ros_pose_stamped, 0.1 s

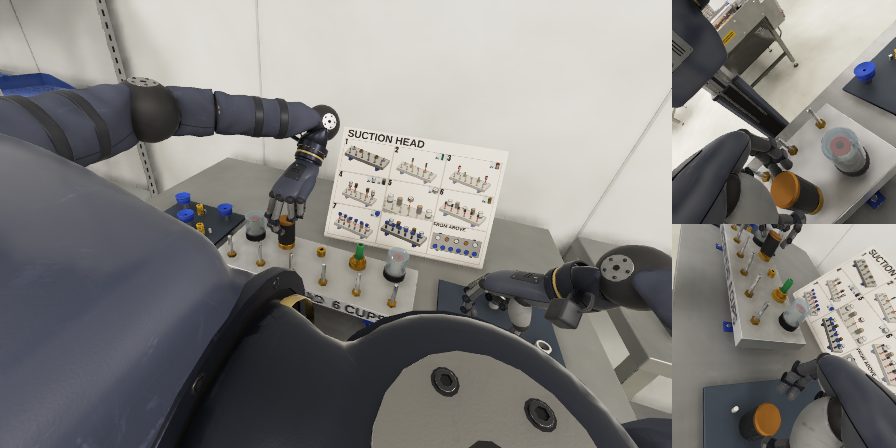R 424 -365 83, 0 0 -100, 65 76 0, 48, tips 15 16 125, 24 78 126, 7 78 126, -10 41 66, -21 39 60. L 524 53 117, 0 0 -100, 98 -20 0, 45, tips 15 -17 124, 24 -77 126, 6 -77 125, -10 -40 65, -22 -39 59. Base. Camera 20 -189 489, 81 21 -55, 30 -95 8
right_pose: {position: {x: 0.4240, y: -0.3651, z: 0.0834}, orientation: {x: -0.350, y: -0.937, z: -0.001, w: 0.001}}
right_gripper: {position: 0.0476}
right_thumb: {thumb_x: 0.0147, thumb_y: 0.0158, thumb_z: 0.1247}
right_index: {index_x: 0.0238, index_y: 0.0784, index_z: 0.1257}
right_middle: {middle_x: 0.0066, middle_y: 0.0784, middle_z: 0.1257}
right_ring: {ring_x: -0.0098, ring_y: 0.0405, ring_z: 0.0656}
right_little: {little_x: -0.0212, little_y: 0.0388, little_z: 0.0597}
left_pose: {position: {x: 0.5242, y: 0.0529, z: 0.1167}, orientation: {x: -0.773, y: -0.634, z: -0.002, w: 0.000}}
left_gripper: {position: 0.0450}
left_thumb: {thumb_x: 0.0150, thumb_y: -0.0168, thumb_z: 0.1243}
left_index: {index_x: 0.0242, index_y: -0.0770, index_z: 0.1256}
left_middle: {middle_x: 0.0061, middle_y: -0.0766, middle_z: 0.1254}
left_ring: {ring_x: -0.0099, ring_y: -0.0404, ring_z: 0.0651}
left_little: {little_x: -0.0217, little_y: -0.0392, little_z: 0.0588}
base: {forward: 0.0000, left: 0.0000, turn_left: 0.000}

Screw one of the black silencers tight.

right_pose: {position: {x: 0.4239, y: -0.3650, z: 0.0834}, orientation: {x: -0.350, y: -0.937, z: -0.001, w: 0.001}}
right_thumb: {thumb_x: 0.0148, thumb_y: 0.0159, thumb_z: 0.1247}
right_middle: {middle_x: 0.0066, middle_y: 0.0785, middle_z: 0.1257}
right_ring: {ring_x: -0.0098, ring_y: 0.0405, ring_z: 0.0651}
right_little: {little_x: -0.0209, little_y: 0.0387, little_z: 0.0597}
left_pose: {position: {x: 0.5241, y: 0.0544, z: 0.1166}, orientation: {x: -0.632, y: -0.775, z: 0.000, w: -0.001}}
left_gripper: {position: 0.0453}
left_thumb: {thumb_x: 0.0151, thumb_y: -0.0167, thumb_z: 0.1243}
left_index: {index_x: 0.0242, index_y: -0.0771, index_z: 0.1256}
left_middle: {middle_x: 0.0061, middle_y: -0.0767, middle_z: 0.1254}
left_ring: {ring_x: -0.0099, ring_y: -0.0404, ring_z: 0.0657}
left_little: {little_x: -0.0214, little_y: -0.0392, little_z: 0.0592}
base: {forward: -0.0001, left: 0.0000, turn_left: 0.000}
